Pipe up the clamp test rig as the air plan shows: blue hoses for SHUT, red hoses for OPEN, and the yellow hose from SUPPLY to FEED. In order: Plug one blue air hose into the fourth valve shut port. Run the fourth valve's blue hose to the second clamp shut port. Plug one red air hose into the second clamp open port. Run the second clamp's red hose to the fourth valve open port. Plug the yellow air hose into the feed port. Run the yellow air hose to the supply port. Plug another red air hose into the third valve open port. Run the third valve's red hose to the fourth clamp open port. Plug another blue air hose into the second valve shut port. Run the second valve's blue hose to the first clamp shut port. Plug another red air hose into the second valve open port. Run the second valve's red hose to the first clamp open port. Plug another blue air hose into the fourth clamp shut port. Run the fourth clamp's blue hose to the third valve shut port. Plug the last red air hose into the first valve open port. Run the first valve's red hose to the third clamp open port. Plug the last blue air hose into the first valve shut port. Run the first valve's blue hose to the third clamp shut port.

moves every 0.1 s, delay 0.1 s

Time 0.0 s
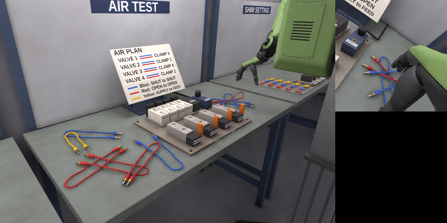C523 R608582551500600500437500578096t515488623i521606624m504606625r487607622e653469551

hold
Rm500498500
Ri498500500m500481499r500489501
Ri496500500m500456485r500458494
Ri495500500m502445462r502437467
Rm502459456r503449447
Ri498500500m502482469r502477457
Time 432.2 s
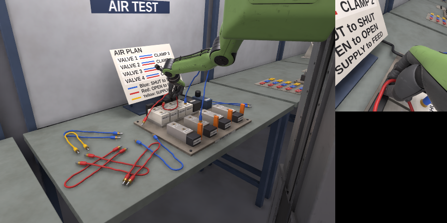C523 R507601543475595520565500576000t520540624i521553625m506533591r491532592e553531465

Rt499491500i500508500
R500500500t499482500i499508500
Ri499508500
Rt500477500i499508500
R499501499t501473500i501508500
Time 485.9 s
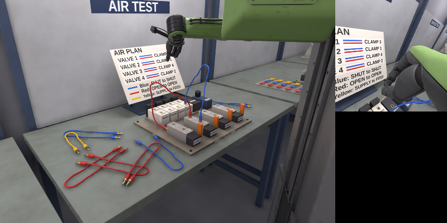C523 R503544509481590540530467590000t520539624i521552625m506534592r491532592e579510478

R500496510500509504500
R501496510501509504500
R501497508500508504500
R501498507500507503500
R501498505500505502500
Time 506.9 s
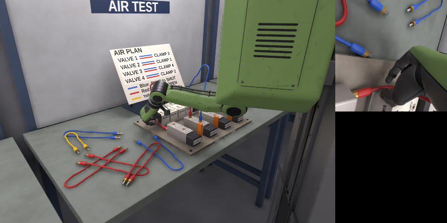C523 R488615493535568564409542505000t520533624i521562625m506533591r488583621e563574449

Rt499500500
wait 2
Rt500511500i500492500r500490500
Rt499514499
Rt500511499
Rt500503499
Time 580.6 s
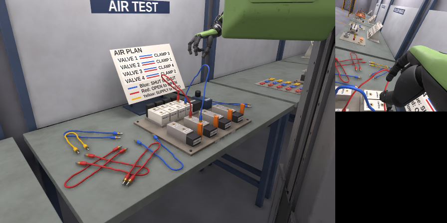C523 R539543527476591468411466471007t519528625i521567626m506533591r487581621e578478488

R496488494496497501500
R496488494496497501500
R498490495497497501500
R499491496497498501500
R499492497498498500500
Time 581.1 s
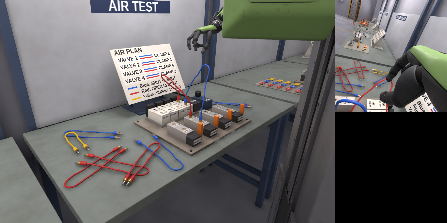C523 R538537524476589461413462468007t519528625i521567626m506533591r487581621e576477489

R499495498
hold
hold
R500500499500500500500
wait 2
R499500499
hold
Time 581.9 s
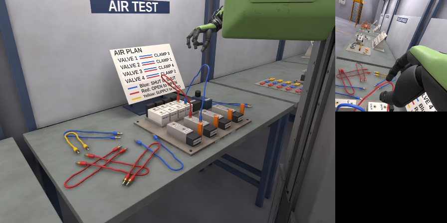C523 R538535523477588459413462468007t519528625i521567626m506533591r487581621e576476489

hold
hold
R496500498
R491502497500499500500
R487503496500498500500
R484504495501498499500
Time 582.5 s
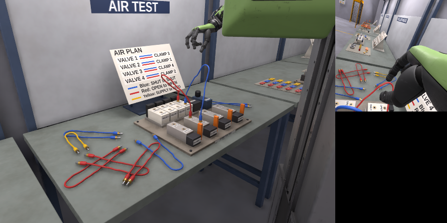C523 R536536523477588459414462467007t519528625i521567626m506533591r487581621e575476489

R481504494502498499500
R478505492502498499500
R473506491503498499500
R470507490504498499500
R469507490505498499500
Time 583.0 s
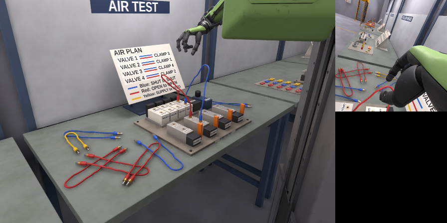C523 R524539519480590461414465462007t519528625i521567626m506533591r487581621e572473490

R470507490506498499500
R473506490506499499500
R476506491505500499500
R479505493505500500500
R482504494505500500500
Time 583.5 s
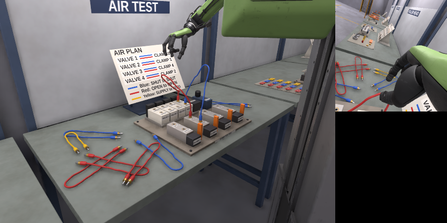C523 R509543514484594469415471457007t519528625i521567626m506533591r487581621e568467491

R484503495504499500500
R486503496503500500500
R489503497503500500500
R491501497503500500500
R493500497
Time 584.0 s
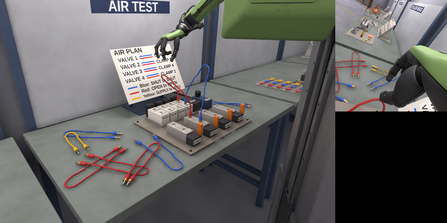C523 R501545511484596476415474454007t519528625i521567626m506533591r487581621e565465491

R494501497502500500500
R496501498
hold
hold
hold
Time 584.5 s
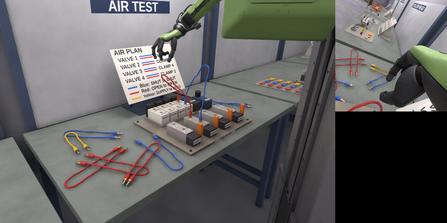C523 R498545510484596479415476453007t519528625i521567626m506533591r487581621e564464491

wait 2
R500505500e501505500
R500513500e500513500
R500520500e500520500
R500523500e500522500
R499521500e500521500
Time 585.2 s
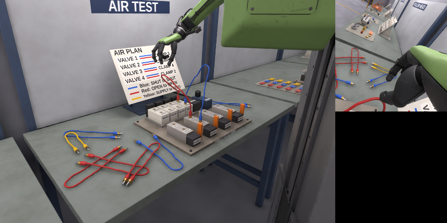C523 R498550510484596479415476453007t519528625i521567626m506533591r487581621e564469491

R499514500
hold
hold
hold
hold
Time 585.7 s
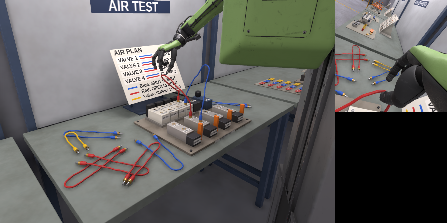C523 R498557510484596478415476453007t519528625i521567626m506533591r487581621e564476491

hold
R500503500501501500500
R500506500502501500500
R500508499502502500500
R500509499503502500500
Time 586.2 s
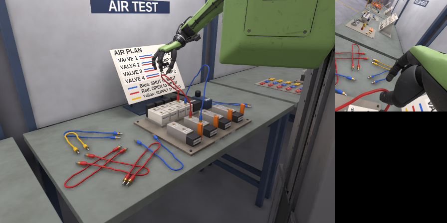C523 R498558511484597480415476454007t519528625i521567626m506533591r487581621e564476491

R500511499504502500500
R500512499504502500500
R500510499503502500500
R501508500503502500500
R501507500502502500500
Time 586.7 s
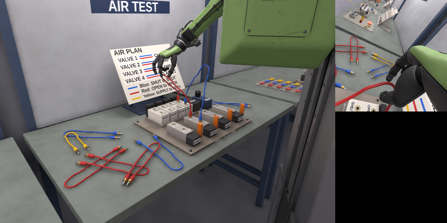C523 R498564510483598486413479456007t519528625i521567626m506533591r487581621e565478491

R500505499502501499500
R500504499502501499500
R500503500
R500502500
hold
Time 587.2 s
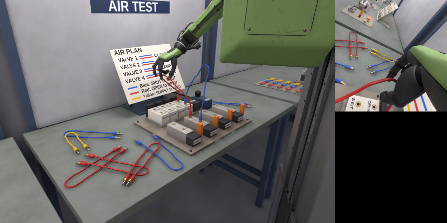C523 R499567511484598490412481457007t519528625i521567626m506533591r487581621e566478491

hold
hold
hold
hold
Rt500510500i500492500
hold
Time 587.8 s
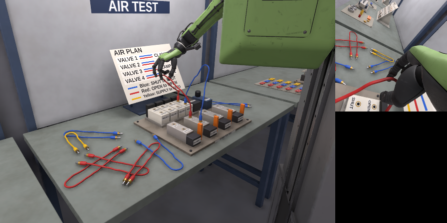C523 R498567511484598489412481457007t519528625i521567626m506533591r487581621e566478491

Rt500509500i500492500
Ri500493500
hold
hold
hold
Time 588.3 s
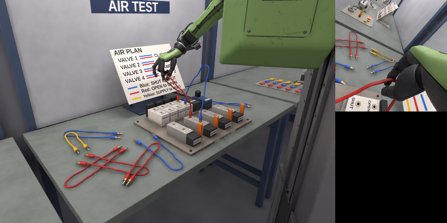C523 R498567511484598489412481457000t520538625i521555626m506534592r487581621e566478491

hold
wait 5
R502498501498501501500
R504495502496502501500
R507493504494503502500
R509491505493503502500
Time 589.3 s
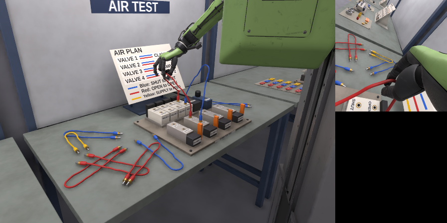C523 R500566511483597486411478460000t519538625i521555626m506534592r487581621e567479491

R514489506491503502500
R518488507491502502500
R520487508492500502500
R520487508494499502500
R520489508495499501500
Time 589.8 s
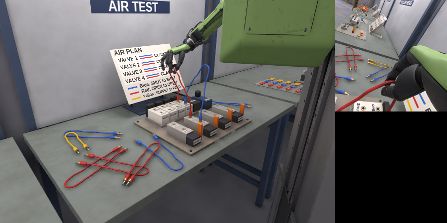C523 R508559515478593472411469466000t519538625i521555626m506534592r487581621e571482490

R520491508496499501500
R521492508496499501500
R522494508497500500500
R522495509498501500500
R522496509
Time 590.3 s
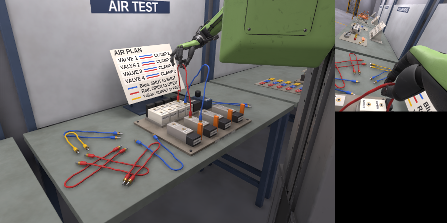C523 R520555520477591465412465468000t519538625i521555626m506534592r487581621e573485490

R522498509500501500500
R523500508500502500500
R523502508501502500500
R522504508502502500500
R521506507503502499500
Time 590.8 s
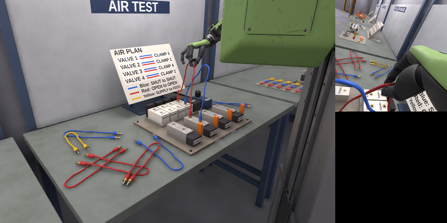C523 R532555525475591467411465471000t519538625i521555626m506534592r487581621e576488489

R521508506503502499500
R521509505503502499500
R521511505504502498500
R520513505505502498500
R518514504505502498500
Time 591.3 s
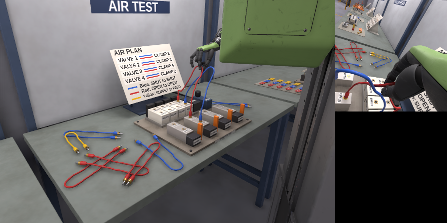C523 R544560528476594475409469472000t519538625i521555626m506534592r487581621e580491487

R516516503506502498500
R516517503506502498500
R515517503506502498500
R514518503507502498500
R511517503506502498500
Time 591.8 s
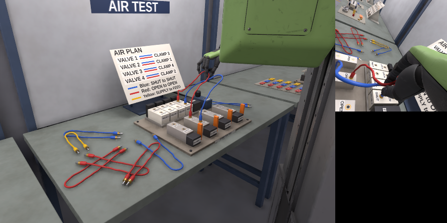C523 R553569531478597486407475473000t519538625i521555626m506534592r487581621e584494486

R509515502505502498500
R508513502505501498500
R506511501504501499500
R504510501503501499500
R503509501503501499500
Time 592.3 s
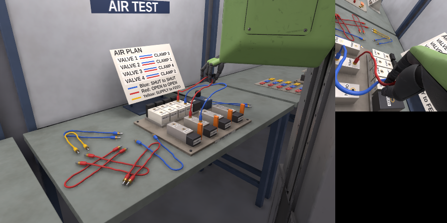C523 R557577532480598496406480474000t519538625i521555626m506534592r487581621e587497484

R502506500
hold
hold
hold
R498495500499499500500
R497491500497499501500
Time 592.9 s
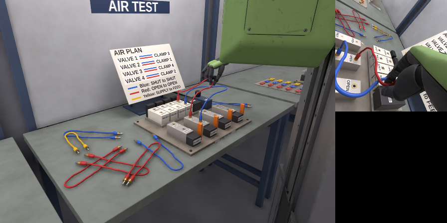C523 R558579532481598498405481474000t519538625i521555626m506534592r487581621e588497483

R495488499496499501500
R494486499495498501500
R491482498494497502500
R488480497493497502500
R486480496492498502500
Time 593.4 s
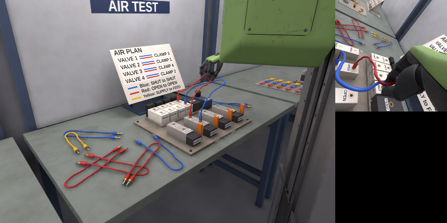C523 R555572531479597490407477473000t519538625i521555626m506534592r487581621e585495485

R484479496492498502500
R482480496493497503500
R481482495494497503500
R479484495494498502500
R478485495494498502500
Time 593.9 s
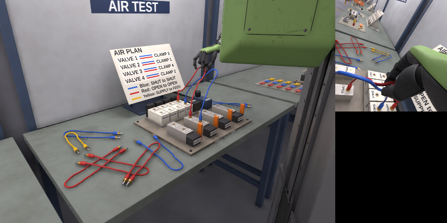C523 R546561529476594476409470472000t519538625i521555626m506534592r487581621e581492487

R477487494495497502500
R477489493496497501500
R478491493496497501500
R479493492497498501500
R482495493498498501500
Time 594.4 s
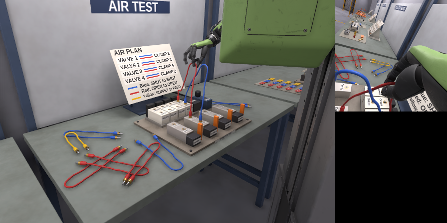C523 R533554525476591467411465470000t519538625i521555626m506534592r487581621e576489489

R484496494499498500500
R487499495
R489500496
R490500496
R491500497500499500500
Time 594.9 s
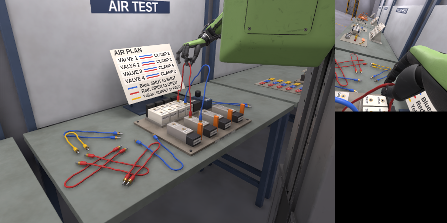C523 R525553522476590464412465469000t519538625i521555626m506534592r487581621e575486489

R495500498
R499500499
hold
hold
Rt500490499i499508500
hold
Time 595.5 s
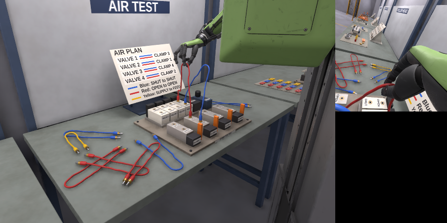C523 R523553521477590464412465468000t519538625i521555626m506534592r487581621e574485490

Ri500508500
Rt500497500i500507500
hold
hold
hold
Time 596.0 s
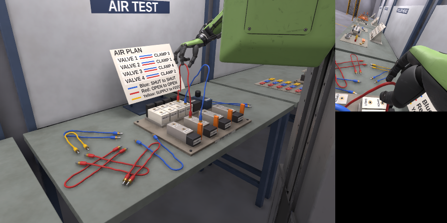C523 R523553521477590464412465468007t519528625i521566626m506533591r487581621e574485490

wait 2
R500498500
R500491500e500493500
R499483499e500484500
R499478499e500479500
R500479498e501479500
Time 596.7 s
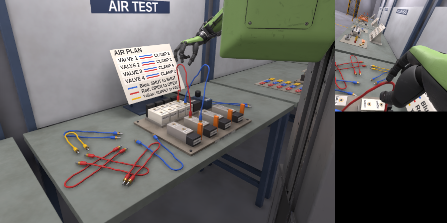C523 R523549521477590464412465468007t519528625i521567626m506533591r487581621e574482490

R501484499e501485500
hold
hold
hold
R499499500
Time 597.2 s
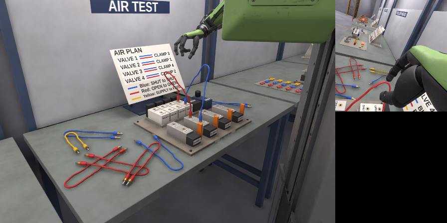C523 R523543521477590464412465468007t519528625i521567626m506533591r487581621e574476490

hold
hold
hold
hold
R499497499499499500500
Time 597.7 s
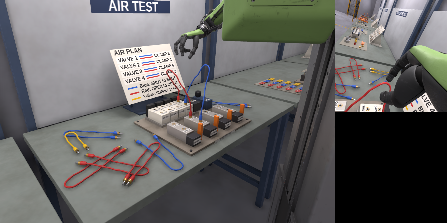C523 R523543521477590464412465468007t519528625i521567626m506533591r487581621e574476490

R498493497498499501500
R497489496497498501500
R497488495497497500500
R497488496497497500500
R498490496497498500500
